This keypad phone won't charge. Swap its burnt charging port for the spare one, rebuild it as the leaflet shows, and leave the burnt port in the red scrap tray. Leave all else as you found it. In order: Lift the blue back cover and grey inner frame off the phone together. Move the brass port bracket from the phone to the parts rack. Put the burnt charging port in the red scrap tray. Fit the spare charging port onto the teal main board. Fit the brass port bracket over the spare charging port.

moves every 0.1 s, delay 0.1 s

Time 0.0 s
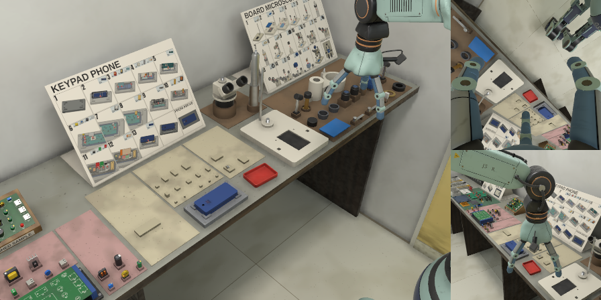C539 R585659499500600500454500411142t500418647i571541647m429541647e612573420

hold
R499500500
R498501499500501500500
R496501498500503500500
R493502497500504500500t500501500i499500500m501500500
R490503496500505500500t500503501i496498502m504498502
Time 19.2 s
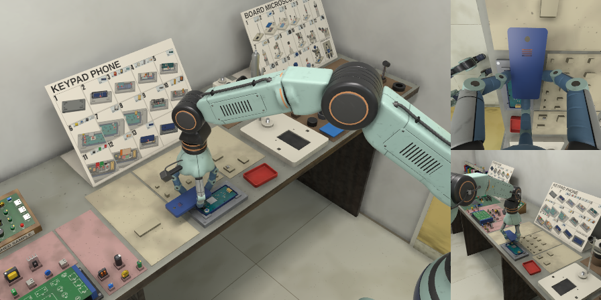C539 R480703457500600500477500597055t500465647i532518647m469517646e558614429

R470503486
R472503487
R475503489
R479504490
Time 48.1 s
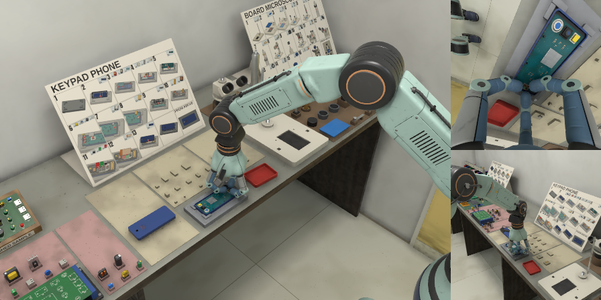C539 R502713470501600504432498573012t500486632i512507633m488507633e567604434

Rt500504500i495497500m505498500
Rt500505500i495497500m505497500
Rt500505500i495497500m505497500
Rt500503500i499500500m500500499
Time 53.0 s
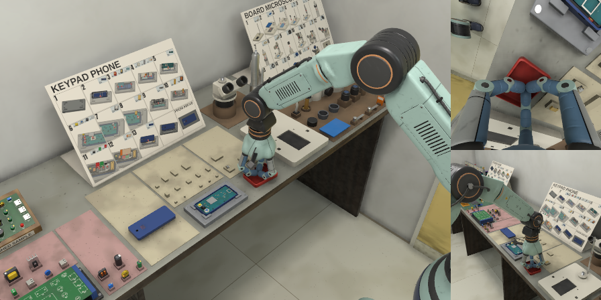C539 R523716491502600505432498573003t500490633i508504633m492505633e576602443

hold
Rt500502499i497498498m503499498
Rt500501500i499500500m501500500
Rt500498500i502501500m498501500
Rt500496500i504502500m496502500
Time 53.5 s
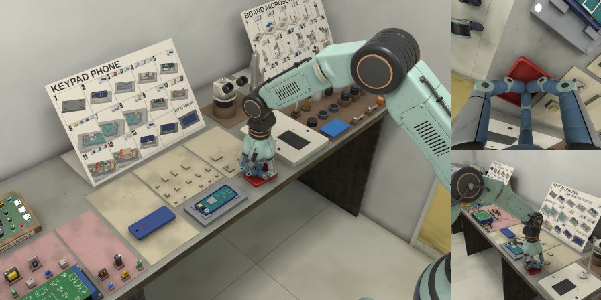C539 R523716491502600504432498573003t500490633i508505634m492505633e575602443

hold
Rt500497500
Rt500498500
Rt500498500
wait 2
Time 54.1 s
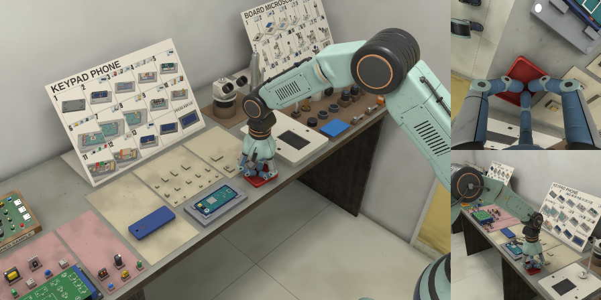C539 R523716491502600504432498573011t500486632i512506633m488506633e576602443

R499500500t500498501m499501500
R499499500
R500496500t500497501i502502500m498501500
R500493500t500499500i502502499
R500492500t500499499i503502499m498501499
R500492500
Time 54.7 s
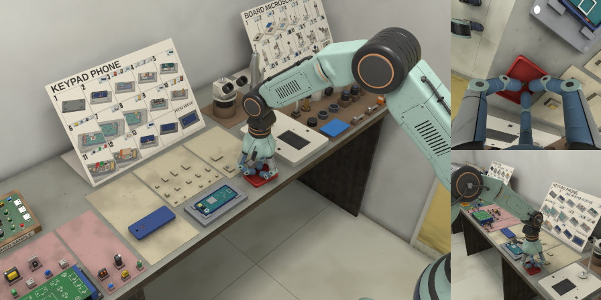C539 R523714491502600505432498573015t500483633i513507633m487507633e576601442

R500493500t500499500m498501500
R500495500
R500497500
hold
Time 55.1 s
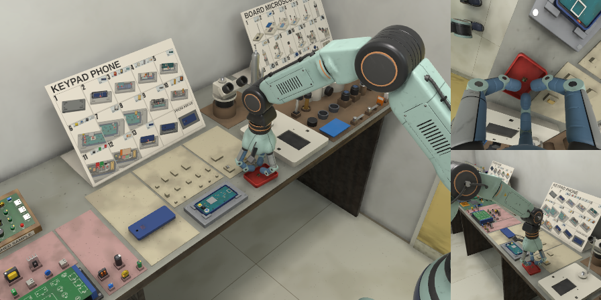C539 R523711491502600505432498573018t500483633i515509633m485508633e577600442

hold
hold
R498500501t500498500i502501500m499501500
R494500502500501501500
R489500503500503501500
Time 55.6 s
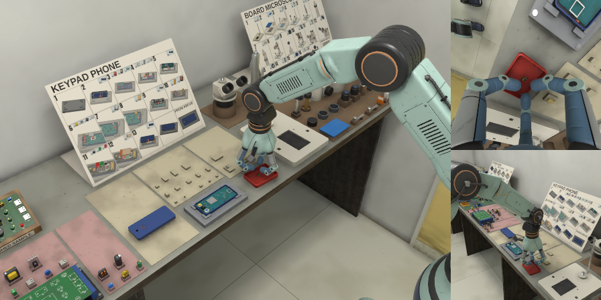C539 R523711491502600505432498573019t500482633i515509633m484509633e577600442

R485500505500505500500
R483501506499506500500
R481500506500506500500
R480500506500507500500
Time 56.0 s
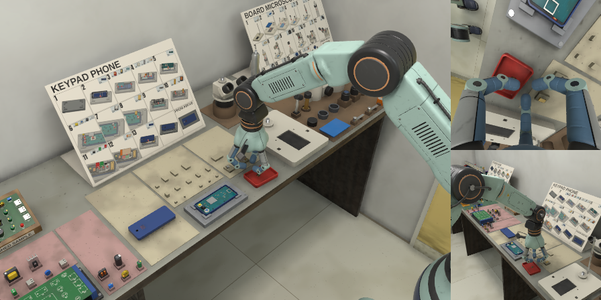C539 R517711493501600504437498577022t500481633i517510633m484509633e574604444

R479501506500508500500
R480501506500509500500
R482500506500509501500
R486501505500508501500
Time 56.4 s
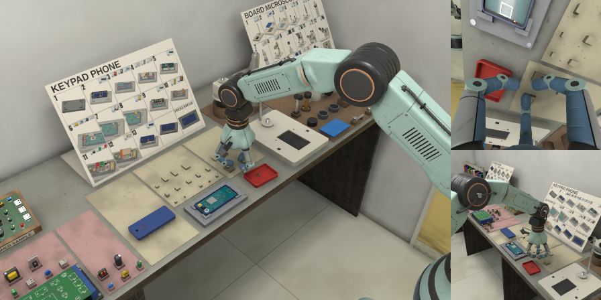C539 R508711496503600503446498584022t500481633i517510633m484509633e569611446

R488504503500507500500
R490506502500506500500
R493507502500505500500
R496505502
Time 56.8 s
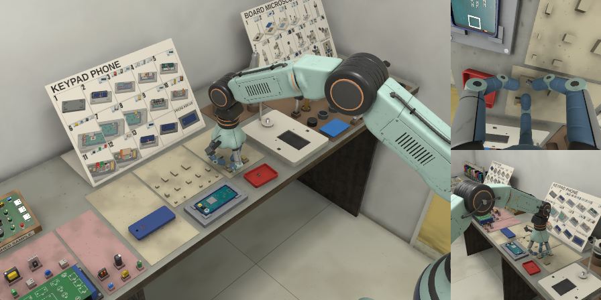C539 R502712497503600503456499590022t500481633i517510633m484509633e565617447

R498504501500502501500
hold
hold
R500500501
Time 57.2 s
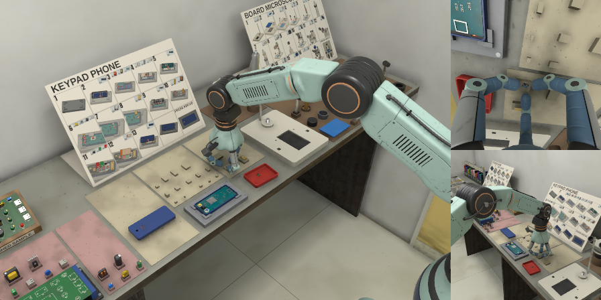C539 R501714498502600503459498591022t500481633i517510633m484509633e565619448

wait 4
R500501499
R500502499
R500502500500499500500
R501502500
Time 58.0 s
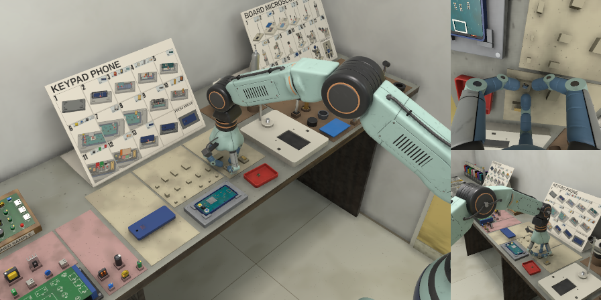C539 R501714498502600503459498591022t500481633i517510633m484509633e565619448

R501502500
hold
hold
hold
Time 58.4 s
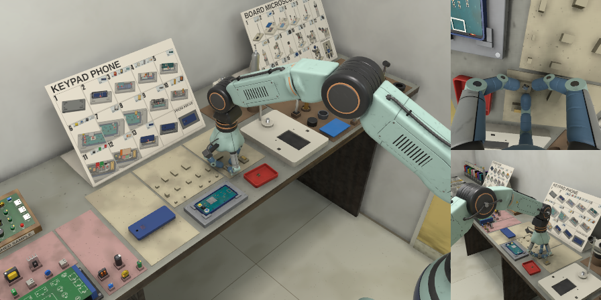C539 R501715498502600503459498591022t500481633i517510633m484509633e565619448

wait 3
Rt500506500i496498500m505497500
hold
Ri496497500
Rt500505500i496497500m505497500
Rt500504500i496497500m505497500
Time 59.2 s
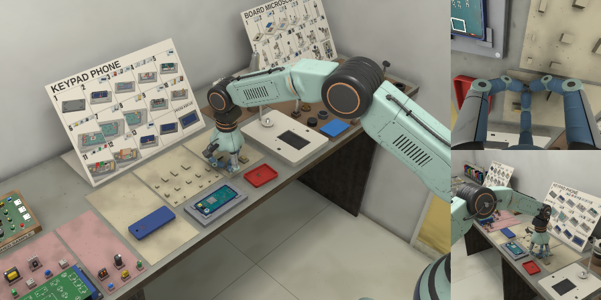C539 R501715498502600503459498591012t500486633i513507633m488507633e565619448

Rt500505500i495498500m505497500
Rt500505500i495498500m505497500
Rt500500499i495498500m501500500
Rt500502498i498499498m503498497
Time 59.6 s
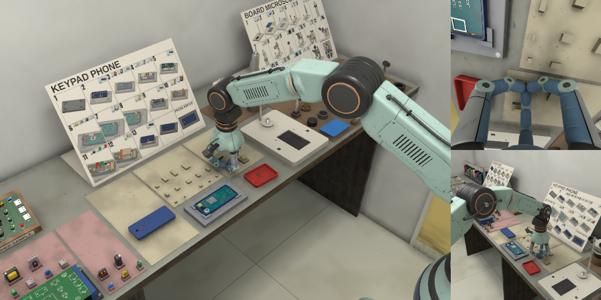C539 R501715498502600503459498591004t500490634i509505634m492505634e565619448

Rt500504496i495497495m506496494
Rm506497495
Rt500502499i497499498m505497497
hold
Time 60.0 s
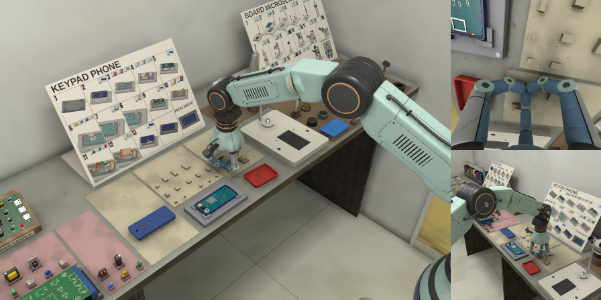C539 R501715498502600503459498591003t500491632i509505633m492505634e565619448

hold
hold
hold
R500500499t500503498m505497496
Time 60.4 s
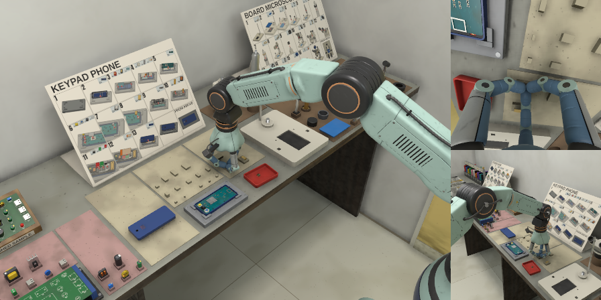C539 R501715498502600503459498591003t500491632i509505633m492505634e565619448

R500499499
R499497500i496498497
R500495500
R500493500
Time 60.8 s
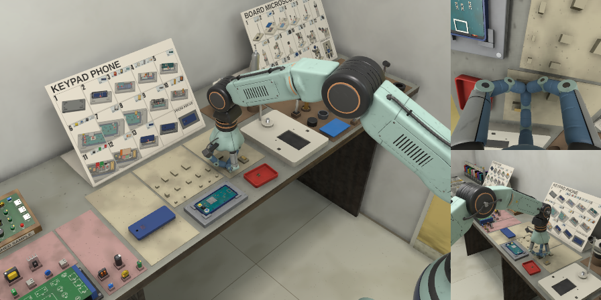C539 R501714498502600503459498591003t500491632i509505633m492504633e565619448

R500491500
R500492501
R500493501
R500496500
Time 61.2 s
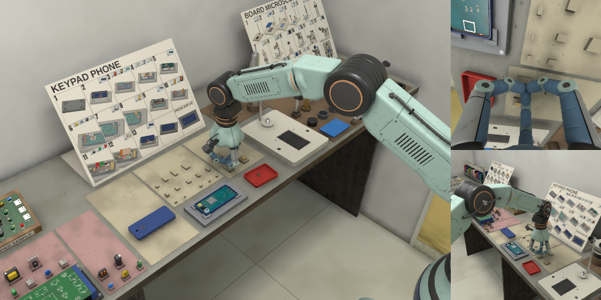C539 R501711498502600503459498591003t500491632i509505633m492504633e565617448

hold
hold
R500500498
R500500495500499500500
R500499491500498500500
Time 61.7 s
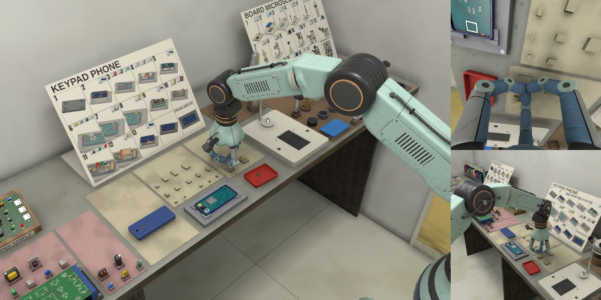C539 R501710497502600503459498591003t500491632i509505633m492504633e566617447

R501498488500497500500
R501499485500496500500
R501499482500495500500
R500498480500495499500
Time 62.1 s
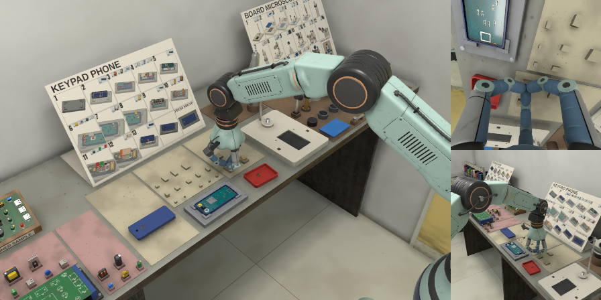C539 R502710492502600503455498589003t500491632i509505633m492504633e566613445

R501499480500495499500
R501499479500494500500
R501499479500493500500
R500499481500493500500
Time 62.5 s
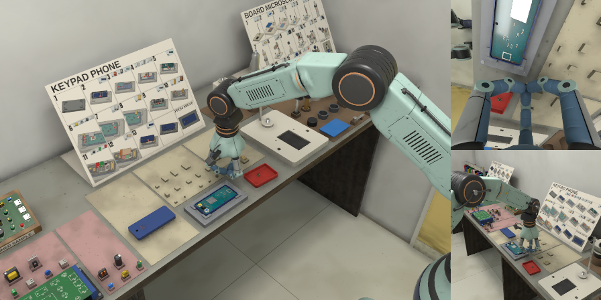C539 R502709483502600503447498585003t500491632i509505633m492504633e567608440

R500500482499494500500
R501500485499494500500
R501500487500494500500
R501502489500495500500
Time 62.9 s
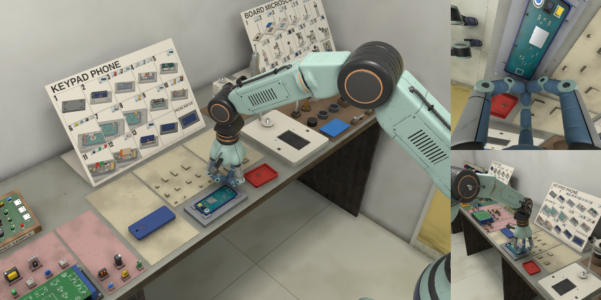C539 R502709476501600503439498579003t500491632i509505633m492504633e568605436

R500504491500495500500
R500505494500496500500
R501506495500497500500i497498498m504499497
R501505497500498500500
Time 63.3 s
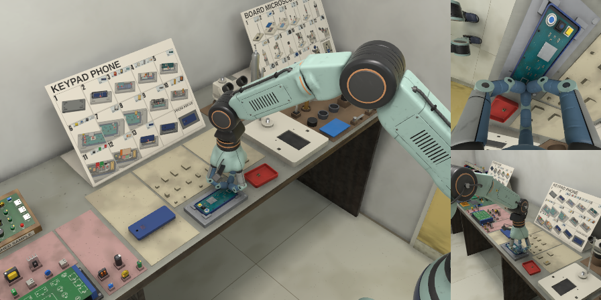C539 R502710472501600504433498575003t500491632i509505633m492504633e568604434

R500503498500498500500
hold
hold
hold
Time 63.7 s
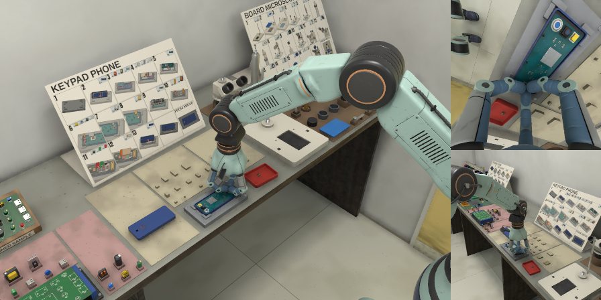C539 R503712471501600504431498573003t500491632i509505633m492505633e568604434

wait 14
R501500500
hold
hold
R500501499
hold
hold
hold
hold
hold
R500501500
hold
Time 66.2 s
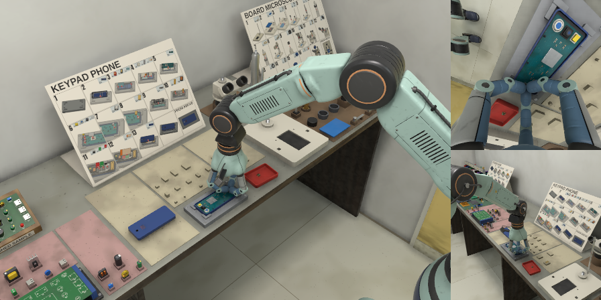C539 R503712470501600504431498573003t500491632i509505633m492505633e568604434

hold
R500501500
hold
hold
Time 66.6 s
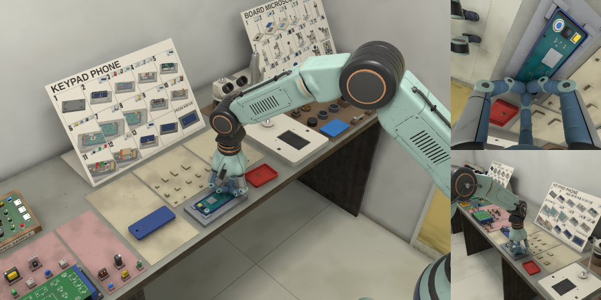C539 R503712470501600504431498573003t500491632i509505633m492505633e568604434

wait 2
R500501500
R500502500
hold
R500503500t500503498
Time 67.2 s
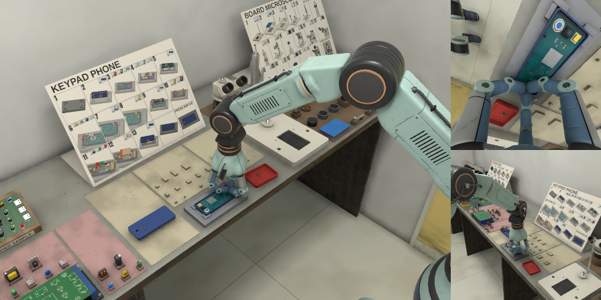C539 R503713470501600504431498573003t500491632i509505633m492505633e568604434

Ri496497497
Rt500504498m505498498
hold
hold
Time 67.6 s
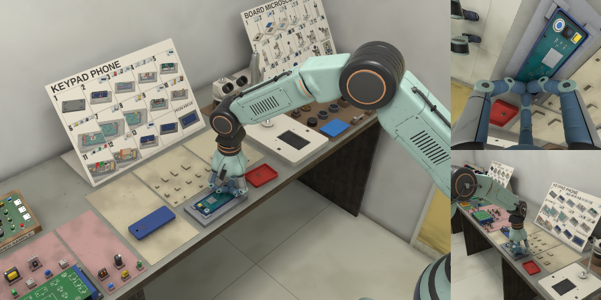C539 R503713470501600504431498573003t500491632i509505633m492505633e568604434

R500502500
R500501500
hold
R500500500t500503498i497498498m503499499
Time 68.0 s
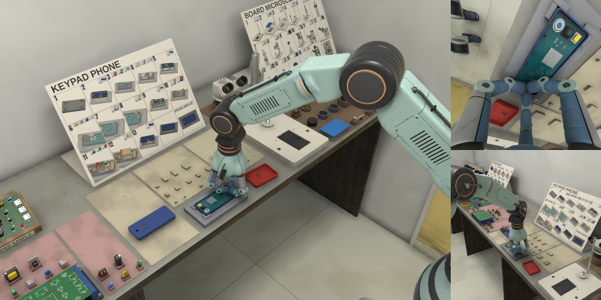C539 R503712470501600504431498573003t500491632i509505633m492505633e568604434

Rt500501499i499499499m501499499
Rt500499500i501501500m499500500
Rt500496500i503502500m497502500
Rt500494500i505503500m495503500
